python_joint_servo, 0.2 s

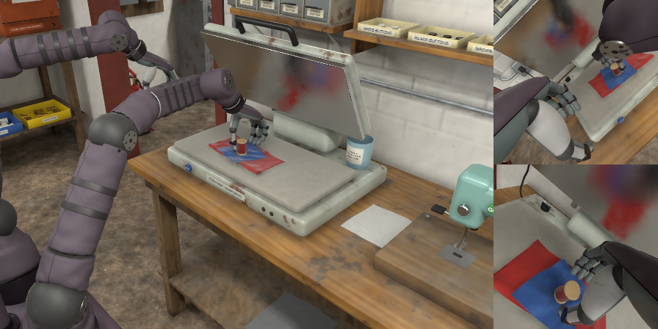R joints -41 43 -25 64 -19 49 29, 738 -40 883, 0 0 -100, 100 -1 0, 56, tips 15 6 140, 22 78 141, 4 78 141, -13 78 136, -28 80 121. L joints -35 7 -9 85 -26 60 16, 584 155 1017, 1 -1 -100, -98 20 -1, 56, tips 15 -6 139, 21 -77 140, 4 -77 140, -13 -78 136, -27 -81 121. Torso joints 244. Camera -120 -931 1498, 61 62 -49, 71 -70 0
right.servo_j([-0.715, 0.750, -0.444, 1.119, -0.328, 0.863, 0.507])
right.gripper.move(0.056)
right.move_thumb(0.015, 0.006, 0.140)
right.move_index(0.022, 0.078, 0.141)
right.move_middle(0.004, 0.078, 0.141)
right.move_ring(-0.013, 0.078, 0.136)
right.move_little(-0.028, 0.080, 0.121)
left.servo_j([-0.614, 0.130, -0.163, 1.489, -0.462, 1.042, 0.283])
left.gripper.move(0.056)
left.move_thumb(0.015, -0.006, 0.139)
left.move_index(0.021, -0.077, 0.140)
left.move_middle(0.004, -0.077, 0.140)
left.move_ring(-0.013, -0.078, 0.136)
left.move_little(-0.027, -0.081, 0.121)
torso.move(0.244)

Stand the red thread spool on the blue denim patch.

right.servo_j([-0.712, 0.739, -0.424, 1.040, -0.331, 0.951, 0.487])
right.gripper.move(0.057)
right.move_thumb(0.015, 0.006, 0.139)
right.move_index(0.021, 0.078, 0.140)
right.move_little(-0.028, 0.081, 0.121)
left.move_ring(-0.012, -0.077, 0.136)
